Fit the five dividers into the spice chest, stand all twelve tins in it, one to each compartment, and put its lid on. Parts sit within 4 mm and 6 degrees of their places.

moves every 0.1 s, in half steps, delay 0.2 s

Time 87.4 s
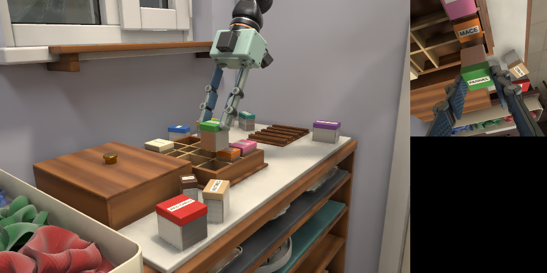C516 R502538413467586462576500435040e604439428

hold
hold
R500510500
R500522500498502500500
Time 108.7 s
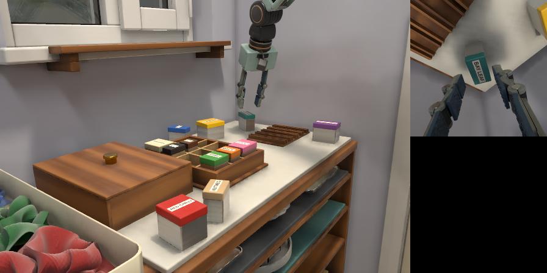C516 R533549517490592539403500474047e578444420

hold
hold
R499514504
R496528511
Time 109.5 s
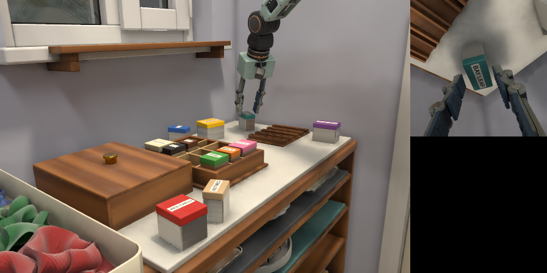C516 R532555519490592539403500474047e576449424

R499508504
R500506502
hold
R500500500
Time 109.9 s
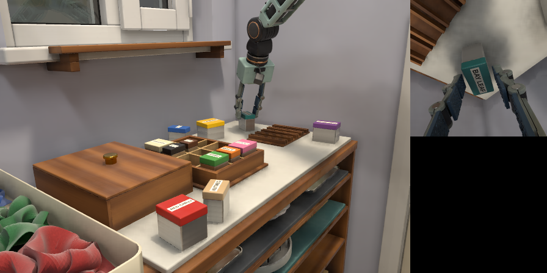C516 R532558521490592539403500474047e576451425

R500498500500500502477
hold
R500500500
hold
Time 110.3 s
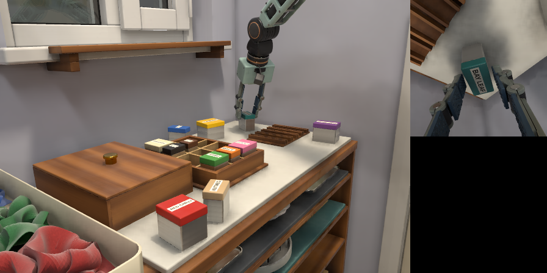C516 R532558521489591539403499474036e576451425

hold
hold
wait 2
R500486500
R499466496
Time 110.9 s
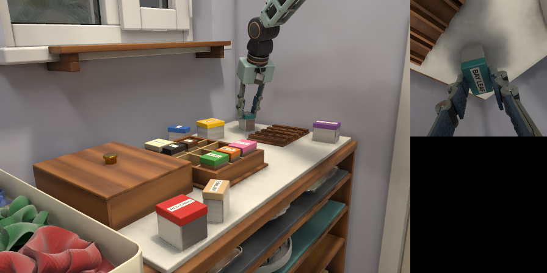C516 R532558521489591539403500474034e576451425

R495436482500498500500
R488416463500496500500
R476420433500492500500
R465442404500486498500
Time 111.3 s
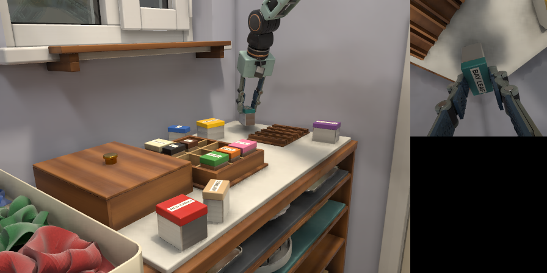C516 R531548518488591539404499473034e578443420

R459468387500480498500
R458484379498476498500
R458496379498474500500
R456500379498472500500
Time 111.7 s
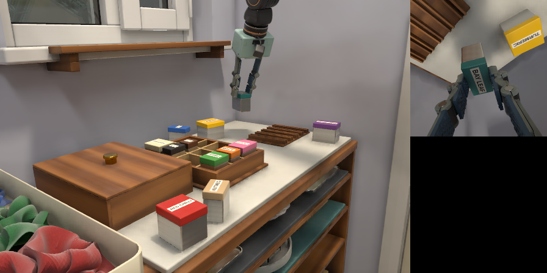C516 R523537497484591538408500462034e580430405

R456500379498472498500
R455500377498472498500
R458500381500472500500
R458500381500472500500
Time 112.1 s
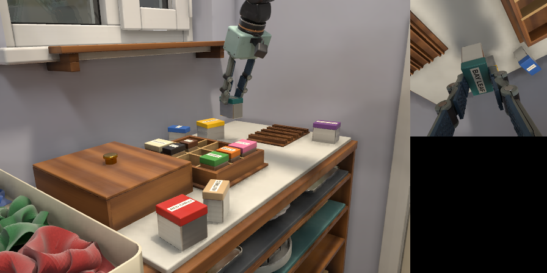C516 R513536470477591534418500443034e583423393

R458500381498476498500
R459504387498480498500
R465506404498484500500
R472508423498488500500
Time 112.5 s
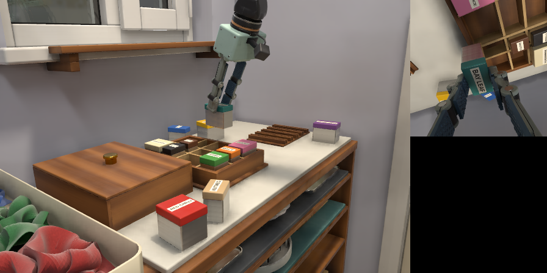C516 R504536444471591529430501429034e583420384

R482510450498494500500
R490512475500496500500
R497508492
R500504498
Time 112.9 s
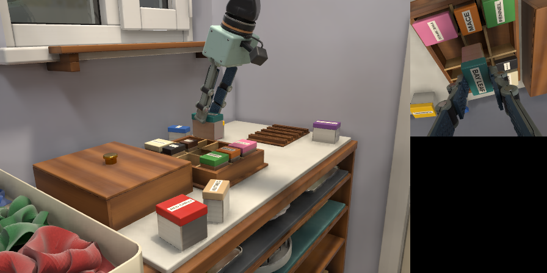C516 R498538430469591526435500424034e582420380

hold
hold
R500514500
R500526500
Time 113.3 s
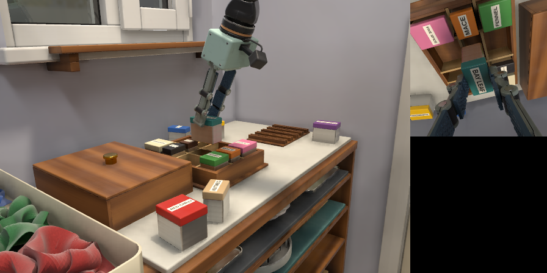C516 R498539429469591526436500423034e582420380

R498532502
R498526500
R500524500
R500522500
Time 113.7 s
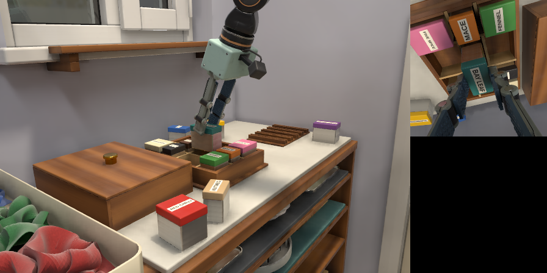C516 R498545429469592526436500423034e578422381

R500524500
R500530500
R500530500
R500524500
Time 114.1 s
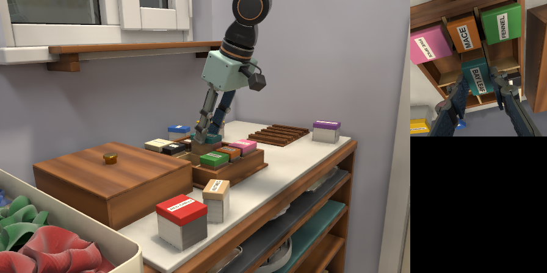C516 R498551429469592526436500423034e575424382

R502516500
R500510500
hold
hold
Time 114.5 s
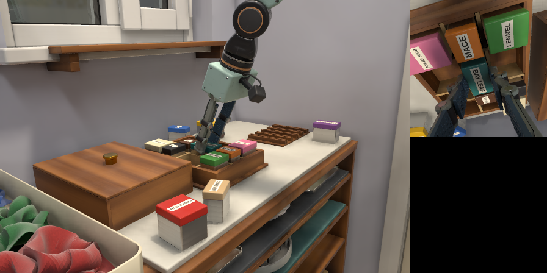C516 R498555429469591526436500423034e572426382

hold
R502502500500500500514
R502502500500500500509
hold
hold
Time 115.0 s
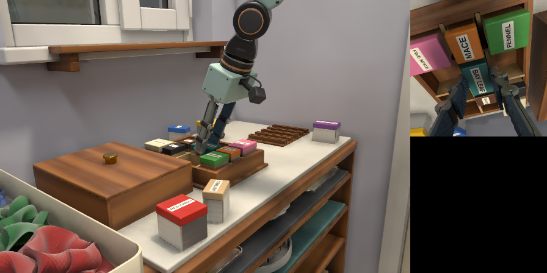C516 R498556429469591526436500423042e572426382

R498490500
R500476500
R502452502
R504422501
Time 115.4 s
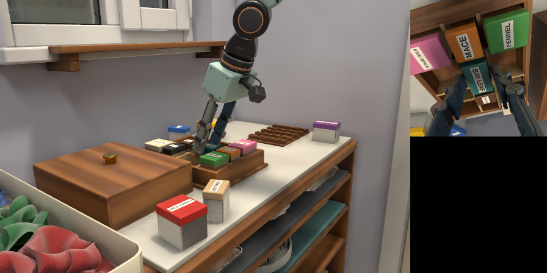C516 R498553429469591526436500423043e574425382

R527418516497498496516
R567446541495498495500
R594472563493498491500
R605490565490498489500
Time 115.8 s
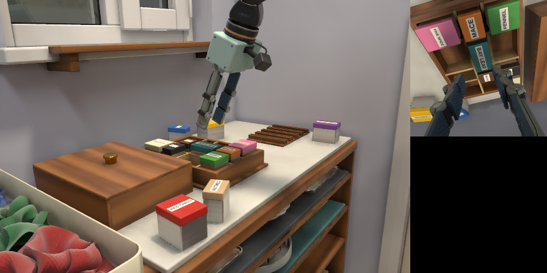C516 R505538434470592525437500423054e586418382

R607496567490498487500
R609500567490498485500
R607502565490498485500
R605502565490498485500
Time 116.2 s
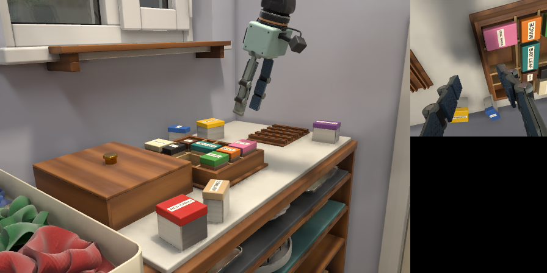C516 R528537448478596517438500422059e596416388

R605502565490496485500
R607502567488498486500
R603502565490498485500
R605504565492498485500
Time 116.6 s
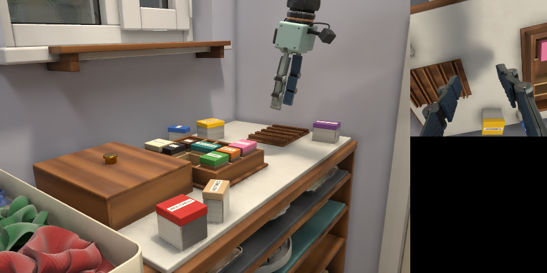C516 R552537462487599508440499420059e601417395

R605510565492498487500
R600520562492498489500
R585534554495498491500e514526553
R560546537497500492500e509526547
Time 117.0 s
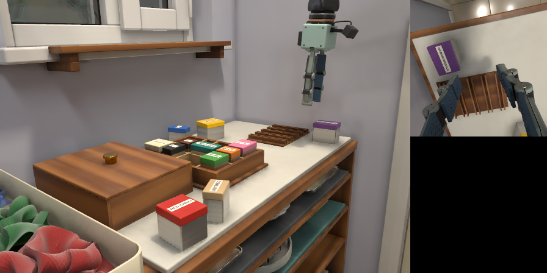C516 R575539476496600501441499419059e604422405

R534546521
R514536510
R504522501
R500508500
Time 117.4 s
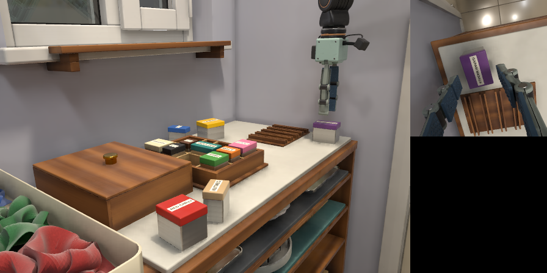C516 R584549482499600499441499419059e606426414

hold
hold
hold
R498512500
R498524500
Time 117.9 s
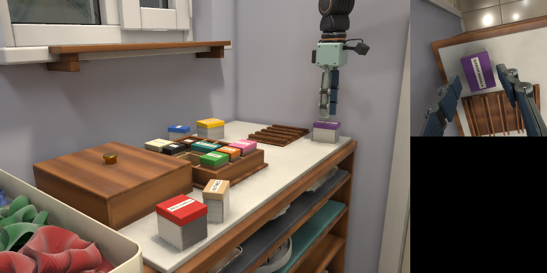C516 R584550482500600500441500419059e605426414

R498526502
R500518500
R500510500
R500504500
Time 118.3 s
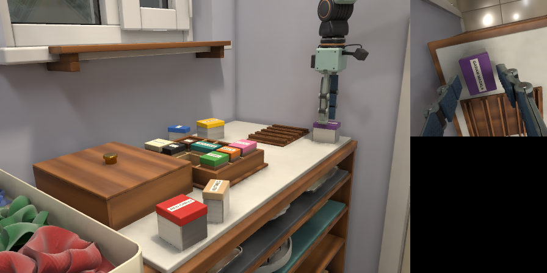C516 R583554482500600500441499419059e604428416

hold
hold
R500500500500500500477
hold
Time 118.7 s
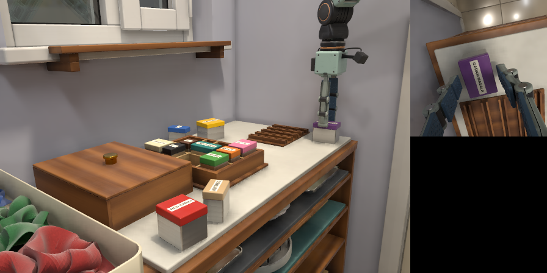C516 R583555482500600500441500419059e604429416

hold
hold
hold
hold
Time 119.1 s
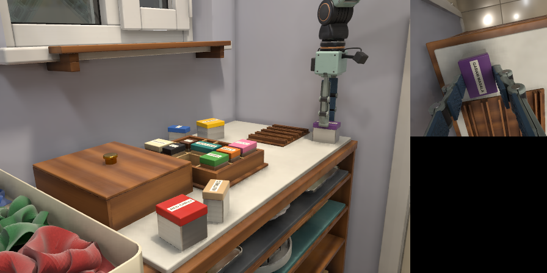C516 R583555482500600500441500419046e604429416

hold
hold
R500484500
R498464498
R484436490
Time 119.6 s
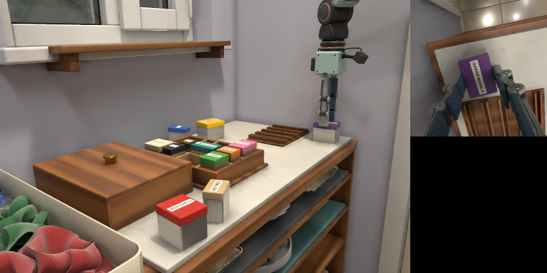C516 R583554482500600500441499419046e605428416

R466418477
R439422459
R414444442
R399468434500502498500
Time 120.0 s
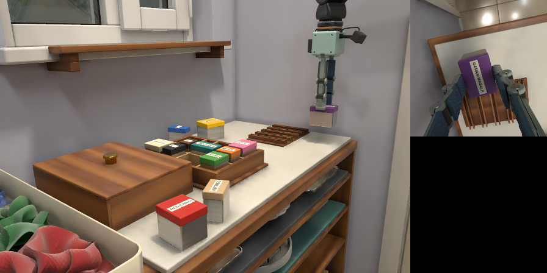C516 R576538477499600500441500419046e604422406

R395486433
R390496429498502502500
R392500429498504502500
R394500429
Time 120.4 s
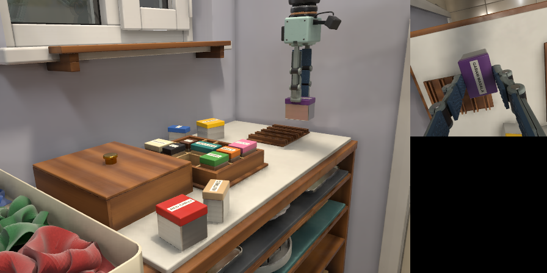C516 R553534462500600500440500420046e598420399

R392500429500502500500
R393500431500502500500
R395500431500504502500
R390500429
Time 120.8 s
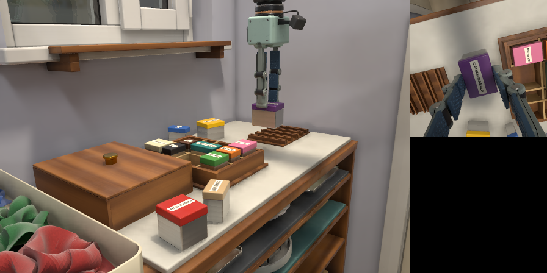C516 R529534447501600500438501421046e588422396

R392500429498502502500
R392500429
R399502434500502500500
R415506444
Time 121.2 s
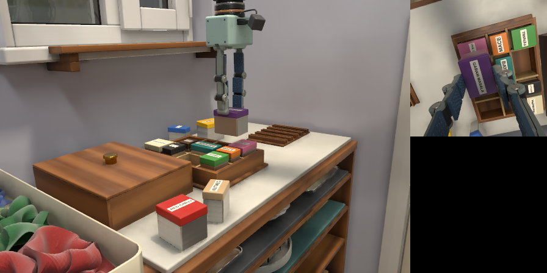C516 R505534431500600500437500423046e576427394

R435508457
R457510472
R478512485
R491508495
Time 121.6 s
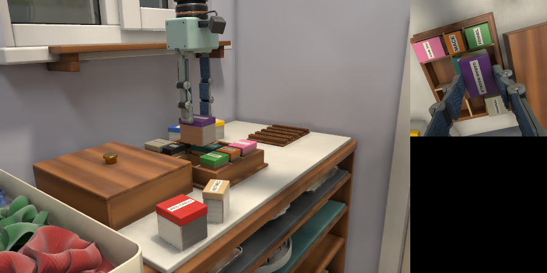C516 R490536421501600500436501423046e566433391

hold
hold
R500512502
R498526502500502502500
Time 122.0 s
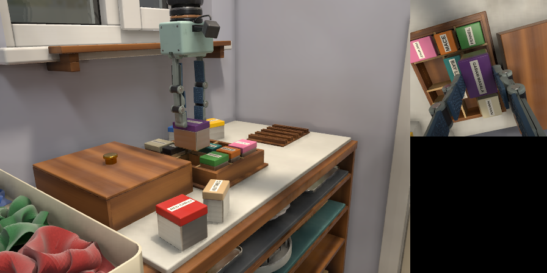C516 R489537421500600500436500423046e566434391

R498530502
R500526502
R500524500
R500522500
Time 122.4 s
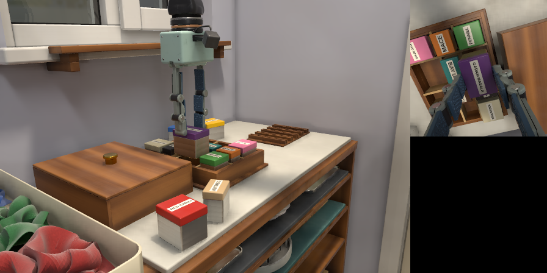C516 R489543421500600500435500424046e564435392

R500526500
R500530500
R500524500
R500514500
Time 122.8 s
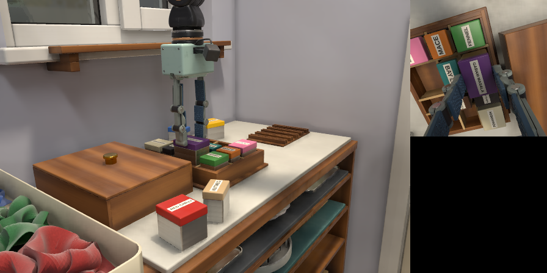C516 R489549421500600500435500424046e562437393

R500508500
R500506500
hold
hold
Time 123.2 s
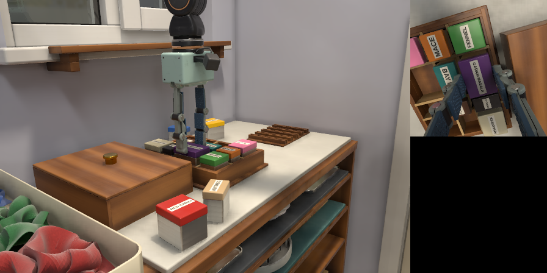C516 R489551421500600500435500424046e562438394

hold
R500500500500500500514
R500500500500500500509
hold
hold
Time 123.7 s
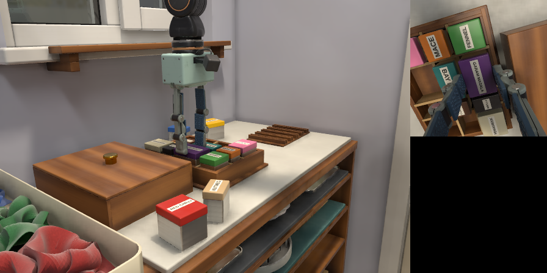C516 R489552421500600500435500424055e562438394

R500492500
R502478500
R503470520503498504500
R504468554508494511500
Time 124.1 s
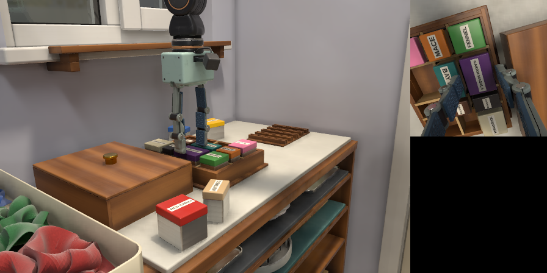C516 R489549421500600500435500424055e562437393

R506474582515492520486
R505482590520490527500
R503492590523488531500
R503496590523486533500
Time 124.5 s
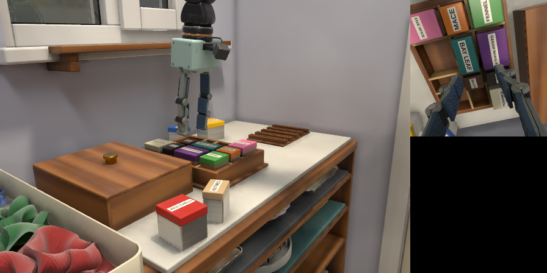C516 R490544436486598510440499420044e570432395

R505498588523486533500
R503498587523486535500
R499504589521486535500
R497508589517488534500
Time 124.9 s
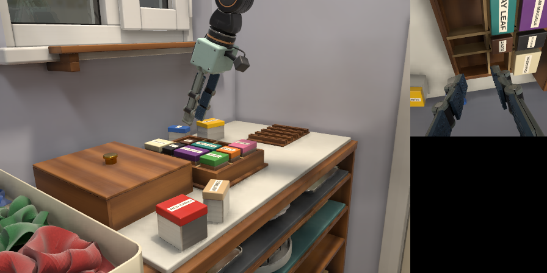C516 R491543456460589523449500414041e580429402

R495514586514490528500
R489518572511492523500
R483520551508494515500
R484518529
